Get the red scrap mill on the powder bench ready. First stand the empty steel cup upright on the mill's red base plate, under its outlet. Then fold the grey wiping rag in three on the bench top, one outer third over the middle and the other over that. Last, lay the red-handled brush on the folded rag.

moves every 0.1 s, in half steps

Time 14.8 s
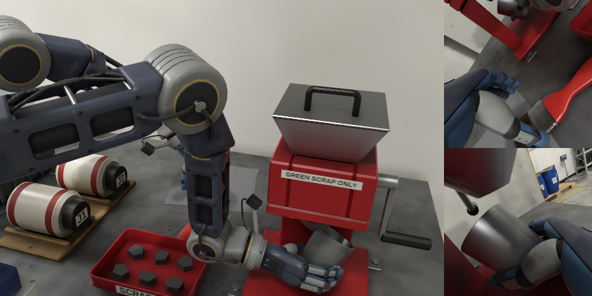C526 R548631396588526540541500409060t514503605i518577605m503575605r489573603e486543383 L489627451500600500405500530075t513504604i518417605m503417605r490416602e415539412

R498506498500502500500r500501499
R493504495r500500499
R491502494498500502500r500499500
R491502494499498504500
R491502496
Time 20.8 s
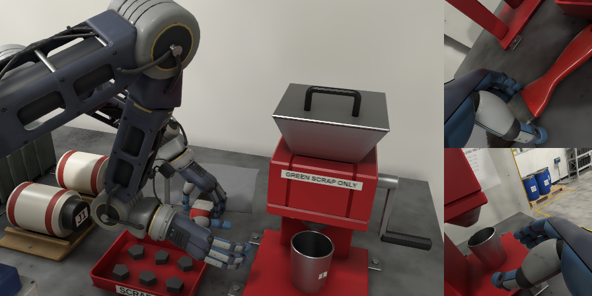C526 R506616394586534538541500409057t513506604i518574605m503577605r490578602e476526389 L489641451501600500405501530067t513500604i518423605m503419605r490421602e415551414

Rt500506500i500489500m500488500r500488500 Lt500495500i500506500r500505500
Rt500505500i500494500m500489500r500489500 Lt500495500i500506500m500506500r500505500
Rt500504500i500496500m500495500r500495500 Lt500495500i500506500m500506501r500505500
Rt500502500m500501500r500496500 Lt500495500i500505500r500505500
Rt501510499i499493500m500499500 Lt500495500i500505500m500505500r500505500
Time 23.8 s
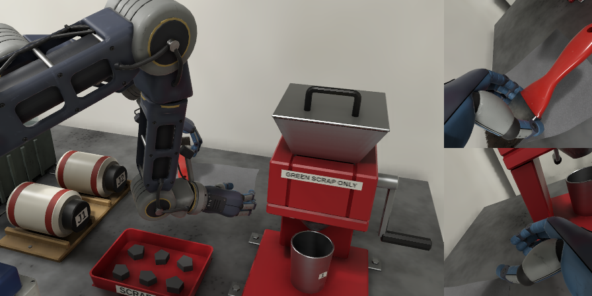C526 R510620440535533588590516459035t512515604i518563606m503563605r490563602e475525390 L474620488499600500401499488045t514492605i517434605m503434605r489434602e406545424

R489496557498462498500 L441498576500468500500
R488496553495462497500 L430508568500468500500
R483498550493464497500 L422514560502468500500
R481498548493464495500 L414518553502468500500
R482498542493464493500 L412522550500470500500
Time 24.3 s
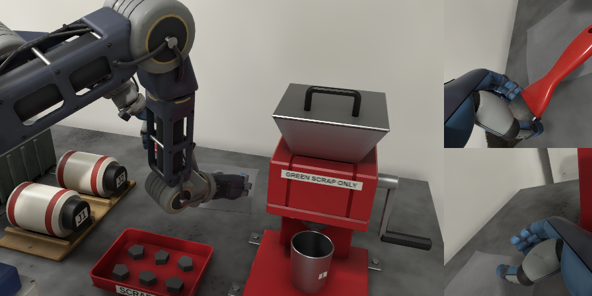C526 R505620455504537593599512491035t512515604i518563606m503563605r490563602e474525391 L453624505499600499409499459045t513492605i517434605m503434605r489434602e399544430

R481500538491466494500 L412520551500468500500e464494525
R480500534488466492500 L414522549502468500500e466498525
R479500530488466492500 L415522547502470500500
R480502524488468490500 L428524538500476502500
R481504520488468488500 L444526529500482502500
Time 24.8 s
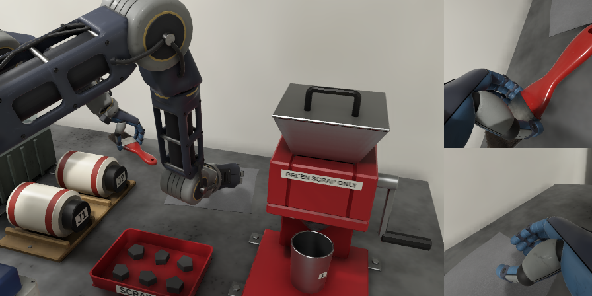C526 R499621464479548585598505522035t512515604i518563606m503563605r490563602e473524392 L432631518499600500423499436045t513492605i517434605m503434605r489434602e391544435

R483506518486468489500 L467528519500488500500
R485506515485468487500 L481530508
R486506511485470487500 L494530501500498500500
R489508506483472485500 L498526498
R493508503482472483500 L498520498
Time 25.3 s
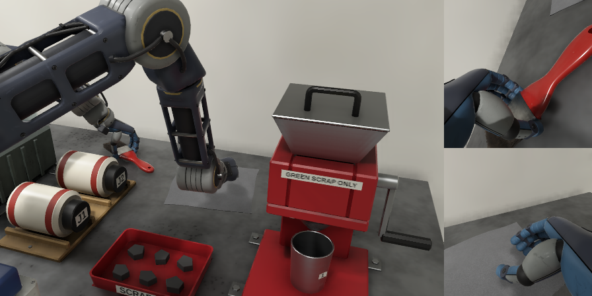C526 R495625467464563568588498548035t512515604i518563606m503563605r490563602e473524392 L429640520499600499426499433045t513492605i517434605m503434605r489434602e389551438

R492508502482472483500 L498512498
R496510499482472483500 L500506498
R499510496482474481500 Lt499469492i501518496
R503510493482474481500
R505508493484474481500
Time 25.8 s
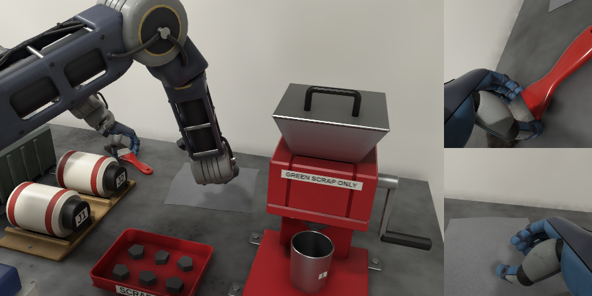C526 R495628465462580547571494570035t512515604i518563606m503563605r490563602e472523393 L429641520499600500426499433045t511492604i518435605m503434605r489434602e389552438

R508508490484476479500
R512508488481478477500
R514508487481478477500
R516506489481478477500
R522504488481478477500e490500512
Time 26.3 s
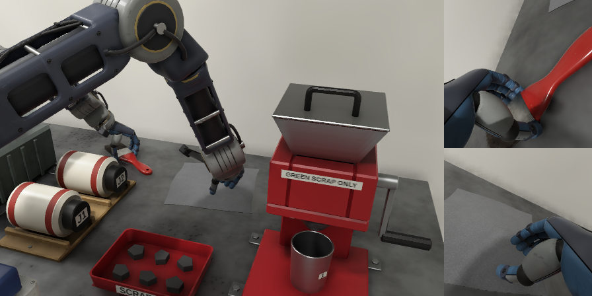C526 R500631462472593524553494584035t512515604i518563606m503563605r490563602e470523395 L429641520499600500426499433045t511492604i518435605m503434605r489434602e389552438

R526502487483480475500 Lt502468493i499516497
R528502485483480475500
R530500484483480475500
R530498486483482475500
R524498489486484478500
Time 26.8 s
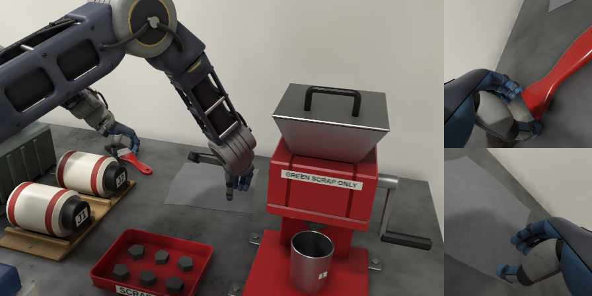C526 R508632458490599507537497593035t512515604i518563606m503563605r490563602e468523398 L429641520499600500426499433045t511492604i518435605m503434605r489434602e389552438

R520498490488488482500 Lt503468493
R513498491491492487500
R505498495
R502498498500498498500
hold
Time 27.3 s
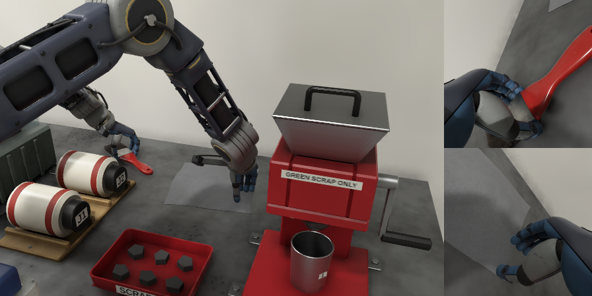C526 R512632456500600500530500595035t512515604i518563606m503563605r490563602e466523399 L429641520499600500426499433045t512492604i518435605m503434605r489434602e389552438

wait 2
Lt501483498i500509499m500505499r500502500
Lt499500500i500501500m500501500r500501500
Lt500502500i500498500m500498500r500498500
Lt500503500i500496500m500496500r500495500
Lt500505500i500491500m500490500r500491500
Lt501503500i500490500m500490500
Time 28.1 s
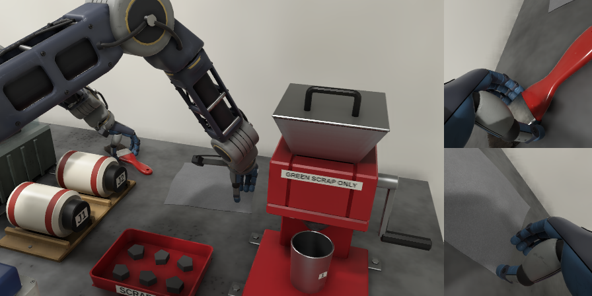C526 R511633457500600500530500595035t512515604i518563606m503563605r490563602e466523399 L429641520499600500426499433051t512496604i518433605m503432605r489431602e389552438

Lt500501500i500491500m500491500
Lt500498500i500494500m500494500
L500494498t500498500i499500500
L500488498500498500500i500503500
L501474496m500501500
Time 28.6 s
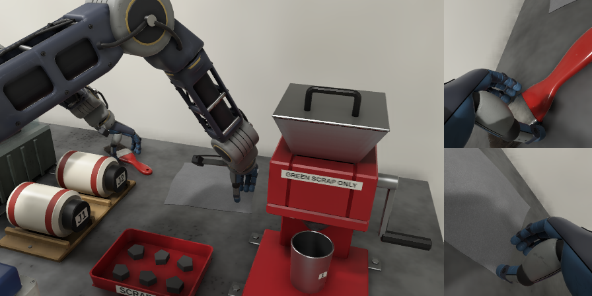C526 R511633457500600500530500595035t512515604i518563606m503563605r490563602e466523399 L429640520499600499426499433062t512497604i517424605m503421605r489425602e389552438

L504458491502498500500t500499500m500503500
L517452481502496500500m500504500
L532454467500496500500
L548464454500496500500
L562476439500496498500
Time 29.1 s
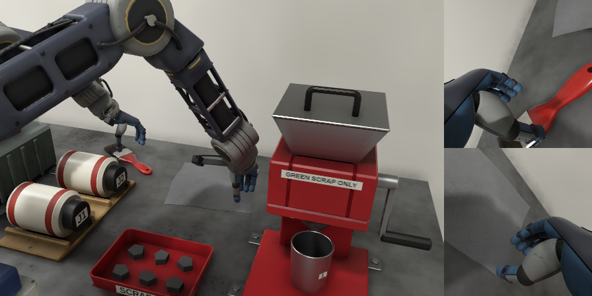C526 R511632456500600500530500595035t512515604i518563606m503563605r490563602e466523399 L434630515499600500428500431059t512496604i518425605m503425605r489425602e395539432

L570484430500496500500e541466458
L574488427500494500500
L571492425
L565498422500496500500
L556502420500496500500
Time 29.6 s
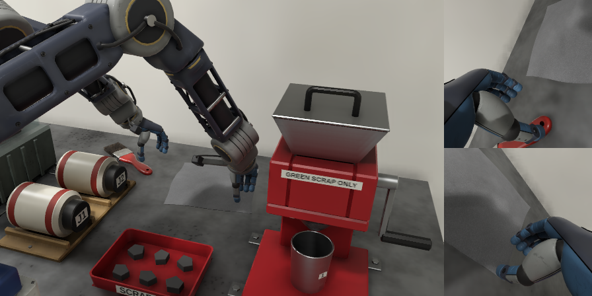C526 R511633457500600500530500595035t512515604i518563606m503563605r490563602e466523399 L455627494500600500431500427059t512496604i518425605m503425605r489425602e407532419

L549508415500494500500
L545512414
L543514414500496500500
L539514419500496500500e510488480
L535512428500496500500e497492494
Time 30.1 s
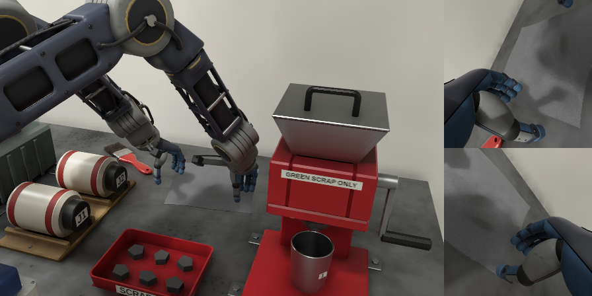C526 R512633456500600500530500595035t512515604i518563606m503563605r490563602e466523399 L468631472500600500435500424059t512496604i518425605m503425605r489425602e413527409

L526508446e493494505
L515508461500498500500e492498510
L506502478e492498510
L502498489e497500505
Le500502502
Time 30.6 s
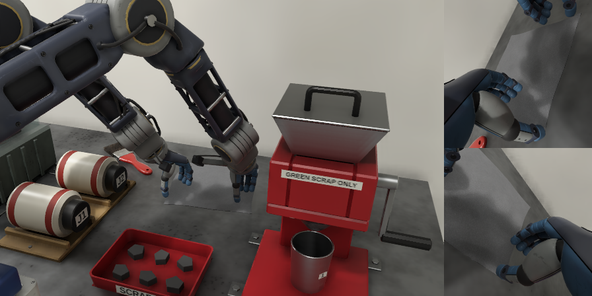C526 R512633456500600500530500595035t512515604i518563606m503563605r490563602e466523399 L473633463500600500436500423059t512496604i518425605m503425605r489425602e411526410

hold
hold
R498502498 L498504500t500488500i500512500m500511500r500511500
R498508498 L498510500t500492500i500504500m500502500r500506500
R500514498 L498520500t500496500i500503500m500503500
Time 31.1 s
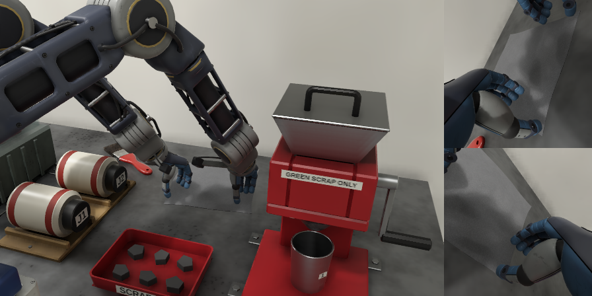C526 R511634456500600500530500595035t512515604i518563606m503563605r490563602e467523399 L473635463500600500436500423045t512489604i518432605m503430605r489432602e411527411

R500520498 L498526500t500497500i500505500m500505500r500505500
R498522498 L498526500t500497500i500505500m500505500r500505500
R498522498 L498524500t500496500i500505500m500505500
R500520498 L498516498498500498500t501493499i500504499
R500516498 L498508498t501483497i499509498m500505499
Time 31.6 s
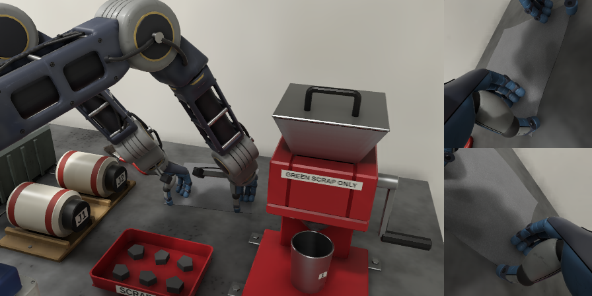C526 R512640456500600500530500595035t512515604i518563606m503563605r490563602e468528400 L473641463500600500436500423036t513485604i518437605m503436605r489436602e410532415

R498508498 L498504498500500500500t500497500i500502500m500501500r500506500
R498504498 Lt500505501i500497501r501500500
R498504498 Li500495501m500498501r500499500
Ri500501500 Li500495501
Lt500503500i500495501
Rm500501501 Lt500503500
Rt500505500i500496500m500496501r500495500 Lt500496500i500503500m500504500r500505500
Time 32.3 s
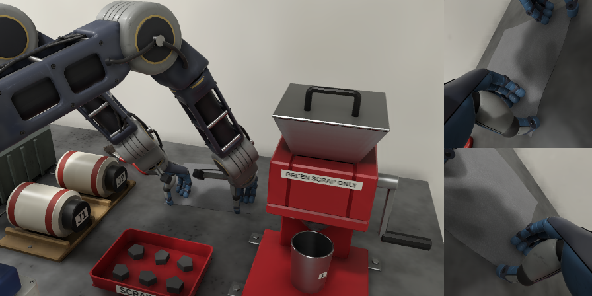C526 R512641457500600501530499595034t512515604i518562605m503563605r490563602e469530400 L473641464501600500436500423035t513485604i517437605m503437605r489437602e410532416

Li500505500
Ri500496500m500495500r500495500 Li500505500m500505500r500505500
Rt500504500i500496500m500495500r500495500 L495506495t500496500i500505500m500505500r500505500
Rt500504500i500496500m500495500r500495500 Lt500496500i500505500m500505500r500505500
Rt500504500i500496500m500496500r500495500 Lt500496500i500505500m500505500r500505500
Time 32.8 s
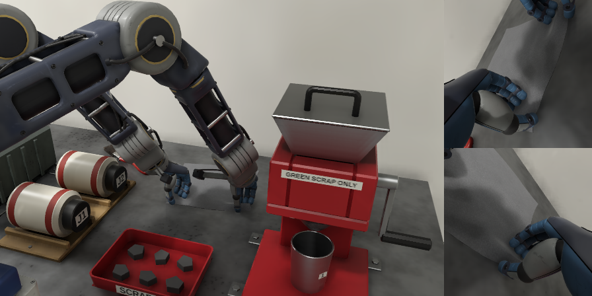C526 R512641457500600501530499595022t513522604i518556605m503555605r490555602e469530400 L473641464501600500436501423022t513479604i517444605m503444605r489445602e410533416

Rt500504500i500496500m500496500r500495500 Lt500496500i500505500m500505500r500505500
Rt500504500i500496500m500496500r500495500 Lt500496500i500505500m500505500r500505500
Rt500504500i500496500m500496500r500495500 Lt499496500i500505500m500505500r500505500
Rt500505500i500496500m500496500r500495500 Lt499495500i500504500m500505500r500505500
Rt500505500i500496501m500496501r500495500 Lt500495500i500504500m500505500r500505500
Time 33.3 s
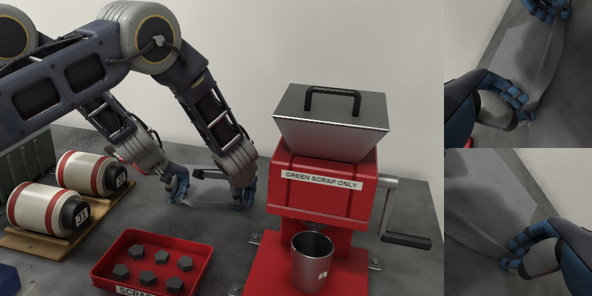C526 R512641457500600501530500595011t513526605i518550605m503549605r490548602e469529400 L473641464501600500436501423010t513473605i517451605m504450605r489452602e410533416

Rt500506500i500496501m500496501r500495500 Lt500495500i500504500m500505500r500506500
R499502496t500506500i500495500m500495500r500495500 Lt500494500i500505500m500505500r500506500
Rt500506500i500494500m500495500r500495500 Lt500493500i500505500m500505500r500506500
Rt500506500i500494499m500495500r500495500 L495506497t500492499i500505499m500500499r500505499
Rt500507500i500494499m500495500 Lt500495499i500506499
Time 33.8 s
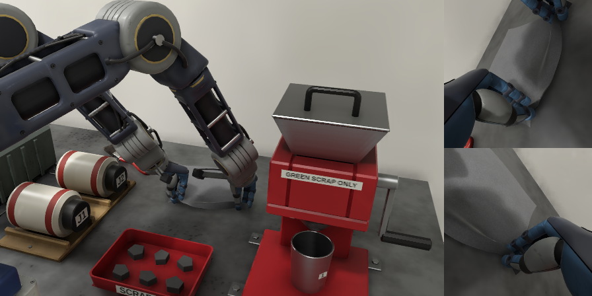C526 R511641457500600501530499595001t513530606i518544606m503543606r490541603e469529400 L473641464501600500436500423003t513470606i518456606m503455606r489459603e410532416

R499504496t500506498i500497499m500498499 Lt500491498i500504499m500503499
Rt500512496i499494498m500496498r500498499 L497506496t500487496i499506498m500504500
Rt501518494i499492497m500495498 L497504496t501483494i499508497m500505499
R499502496t501521494i499491497m500494498 Lt501483494i499509497
Lm500504498
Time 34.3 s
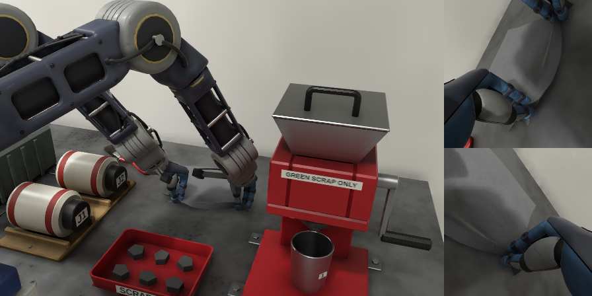C526 R511641457500600500530500595000t513529606i518542606m503542606r490539602e468529400 L473641463501600500436500423000t513469606i518456606m503456605r489460602e410532415

hold
hold
R498502490t501521493i498490496m501494497 L493504493
R495502483 L489504486
R489498474 L483500477
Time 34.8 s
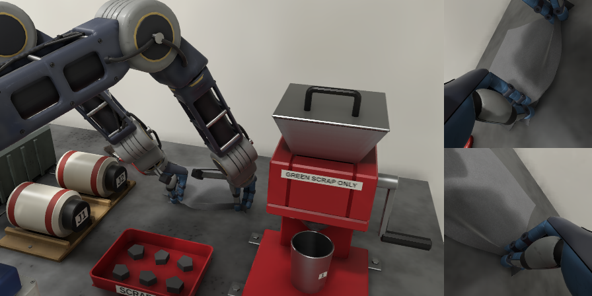C526 R511640456500600500530500595000t513530607i519542605m502542606r490538602e468528400 L473641463501600500436500423000t513469606i518456606m503457605r489460602e409532416

R483496465 L478498468
R480492459 L472494461
R477486455 L471490457
R478480461 L474482462
R482476471 L480476471
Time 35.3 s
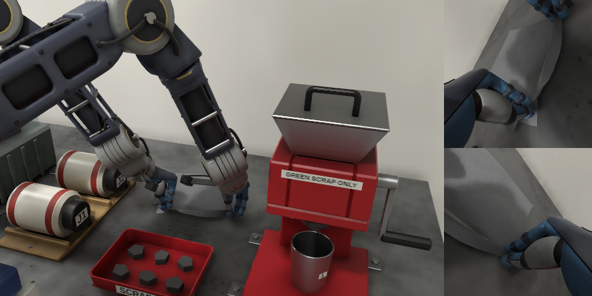C526 R506638446500600500530500595000t513530607i519542605m502542606r490538602e466521398 L466638453501600500436500423000t513468605i518456606m503457605r489461602e403525420

R490466488 L486468489e495468487
R498462502 L493462503
R503464518 L499464518
R506470529 L502472530
R507482537 L503484538
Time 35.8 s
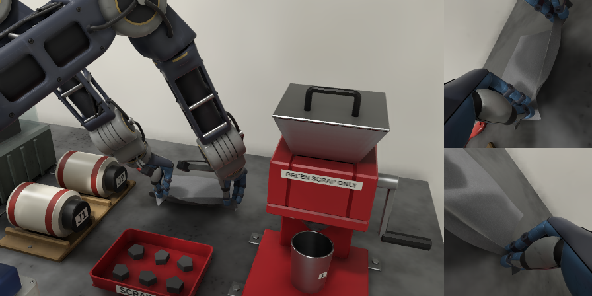C526 R505631447500600500530500595000t513530607i519542605m502542606r490538602e465515396 L465631454500600500436500423000t513468605i518456606m503457605r489461602e402518417

R508498539 L504500542
R507516535 L503520538
R506528529 L502530532
R504534522 L501536524
R503532514500500498500 L499534516
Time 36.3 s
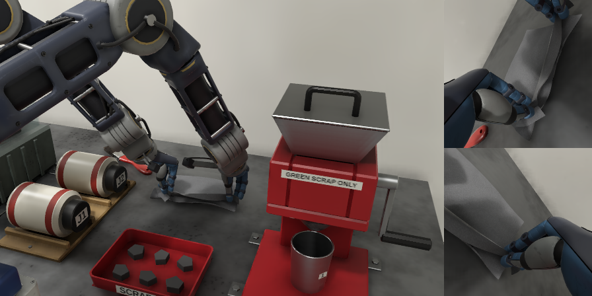C526 R506635457499600500530500595000t513530607i519542605m502542606r490538602e466523399 L467635464500600499436500423000t513468605i518456606m503457605r489461602e404526419

R502524508 L498526509
R500514502 L497518505
R502506500 L498508500
hold
hold
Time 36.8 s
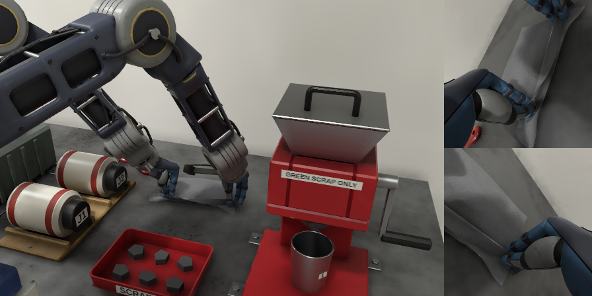C526 R507640459500600500530500595000t513530607i519542605m502542606r490538602e467527401 L467639466500600500436500423000t513468605i518456606m503457605r489461602e404530421

hold
Rt500518495i498494498m502497498r499502501 Lt500487495i499507497m501501499r500498501
Rt500504498i499506501m500508500r499509501 Lt500500498i500496500m500491501r499488502
Rt499488499i500519501m501521501r499523501 Lt499514499i500485500m500481501r499477501
Rt500486498i500522500m501520499r500524500 Lt499520500i499484500m500479501r500477500
Rt500482499i500519499r501515499 Lt499518500i500483499r501485499
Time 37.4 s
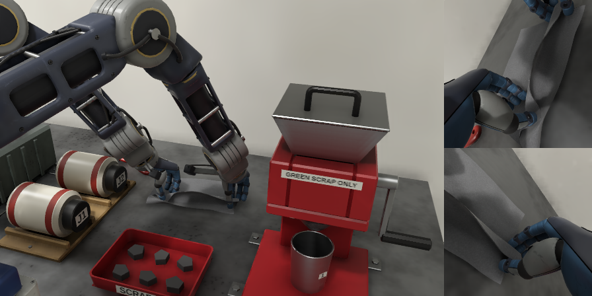C526 R507640459500600500530500595027t513521605i518559606m503561606r489560603e467527401 L467640466500600500436500423029t513481605i518441606m503438606r488439603e404530421

Rt500490499m500507499r501508499 Li500490499r501492499
Ri500504499r501504499 Lt500505499
Rm500502500 Lt500502500
hold
Lt500500501
R498496498
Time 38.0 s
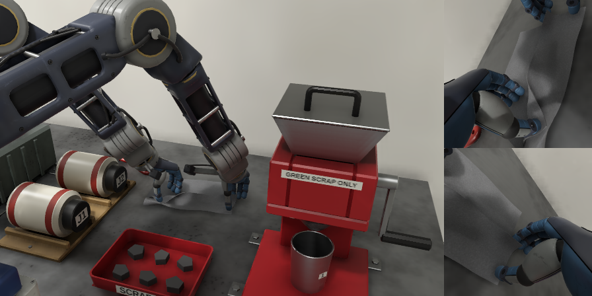C526 R507640459500600500530500595040t513513605i518566605m503566606r490566602e467527401 L467640466500600500436500423041t512488605i518434605m503434606r489434602e404530421

R498494498 L498496498
R498490498 L498490498
R498484498 L500482498e508488486
R498476498 L500476498
R498472498 L498472498
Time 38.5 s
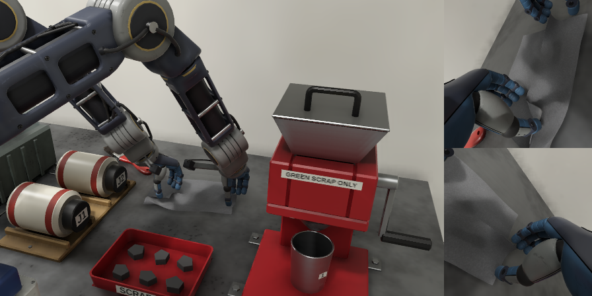C526 R507636459500600500530500595040t513513605i518566605m503566606r490566602e466525400 L467636466500600500436500423041t512487605i518434605m503434606r489434602e405527419

R500474498 L496474501
R498482498 L498482498
R498488498 L500488498
hold
hold
R498498498
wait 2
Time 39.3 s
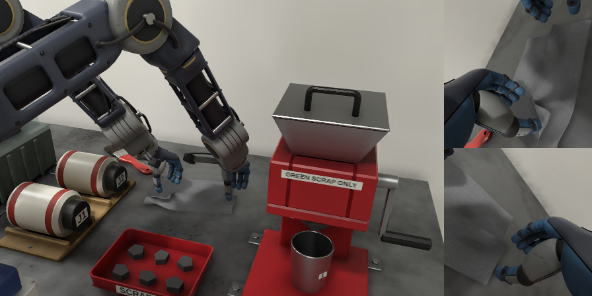C526 R507633459500600500530500595040t513513605i518566605m503566606r490566602e466521399 L467633466500600500436500423041t512487605i518434605m503434606r489434602e405524417

hold
R497498505500498500500t500504500i500495500m500495500r500496500 L497498496502496500500t500495500i500505500m500505500r500504500
R495498515500492500500t500505500i500498500m500498500 L498500492504492499500t500495499i500503500m500502499
R489498529500484500500t500504500i500496500m500496500 L500500490508484498500t500496500i500504500m500504500
R488498541500478500500t500504500 L501500485509478496500t500496499m500502499
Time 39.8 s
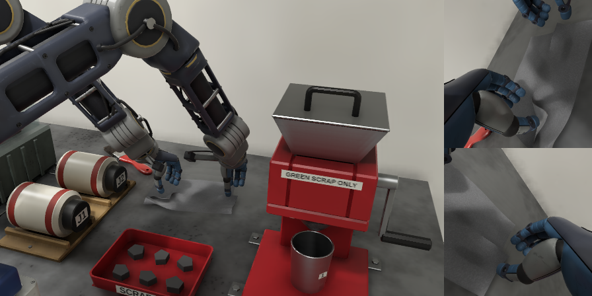C526 R506633464500600500522500598032t513517605i518562605m504562606r490562602e465523400 L467633465501600504443504418033t513483605i518438605m503438605r489438602e405524417

R485500552500474500500t500500499i499500500m500499500 L501500482511474496500t500501500i500501500m500501500
R482502556500470500500t500499500i500499500 L500502480513470495500t500501500m500501500
R484506552502470500500t500499500 L502504479515470495500t500501500
R488512545502476500500 L503504481514472497500
R492518530500484500500 L501506484510478498500
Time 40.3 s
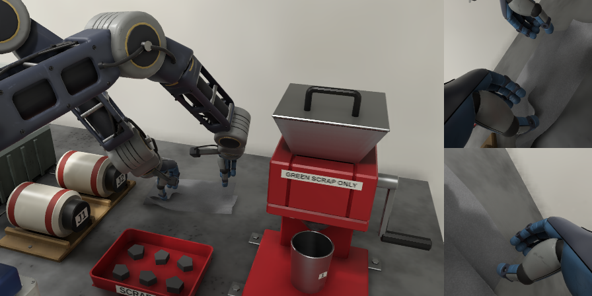C526 R502635478500600500497500600031t513517604i518561605m504562606r490562602e462534408 L468634460502599516467516407031t513483604i518439605m503439605r489438602e410526412

R493524518500490500500 L500508490508484498500
R495524507 L499512496
R498522500 L498514500502498500500
R500514498 L496514509
R500508498 L495510515
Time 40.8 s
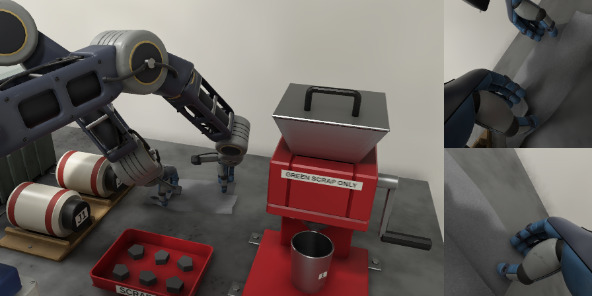C526 R502641479500600500494500600031t513517604i518561605m504561605r490562602e462541410 L468638460502598519472519406031t513483604i518439605m503439605r489438602e413530411

L492504524
L492500530
L490498534
Ri500501500 L489496537
L489494539
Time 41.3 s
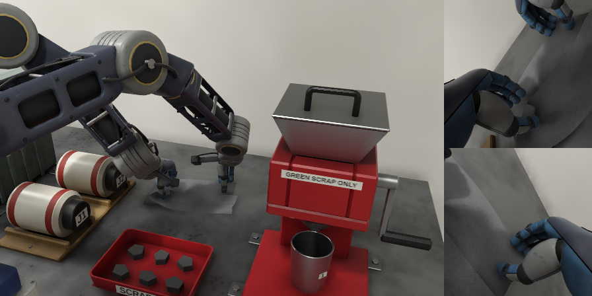C526 R502641479500600500494500600031t513517604i518561605m504561605r490562602e462542410 L466638470502598519472519406031t513483604i518439605m503439605r489438602e411533415

L489492541
L489486537
Rt499501500m499500500 L488480535498500498500
Ri499501501 L492478530492498500500
L492480524486500503500
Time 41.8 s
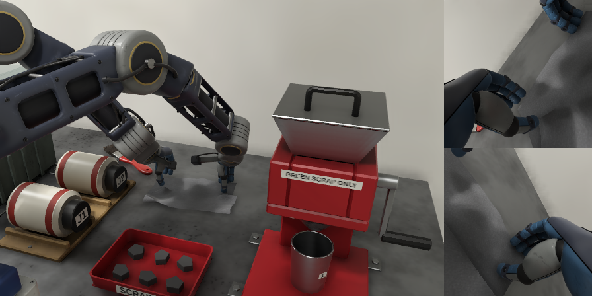C526 R502641479500600500494500600031t513518604i517561605m503561605r490562602e462542410 L463635480502599515472515405031t513483604i518439605m503439605r489438602e407532419

L493484518482500501500
Ri500501500 L494492511480500502500
Rm501500500 L495496507482500501500
L497498505488500500500
hold
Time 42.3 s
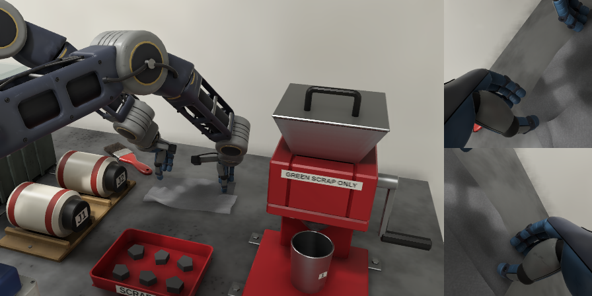C526 R502641479500600500494500600030t512518604i517561605m503561605r490562602e462542410 L462633482500600500472500404031t513483604i518439605m503439605r489438602e401533425

Ri501502500
hold
Rt500499500
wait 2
L498502500
Rt500499500 L501506504
L502514508
